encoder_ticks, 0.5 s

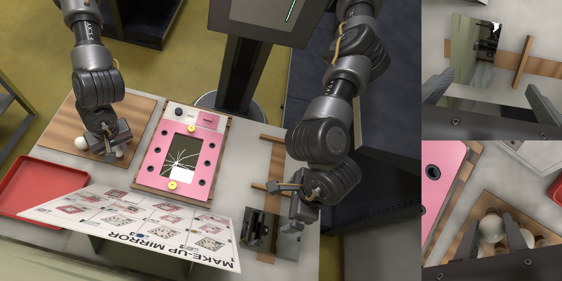R joints 106 31 -126 75 -67 20 92, 614 -349 57, 0 0 -100, 67 -74 0, 35. L joints 105 -9 -146 29 -70 58 -143, 698 147 146, 0 -1 -100, -100 9 0, 110. Torso joints 657. Base. Camera 899 -81 767, -48 0 -88, -18 98 10
3249,2400,618,2898,1288,2275,3090,35,3240,1941,385,2377,1253,2707,417,110,657,0,0,2048

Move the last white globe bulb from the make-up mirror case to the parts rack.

3236,2400,619,2894,1297,2267,3089,29,3240,1942,386,2377,1252,2706,416,110,657,0,0,2048
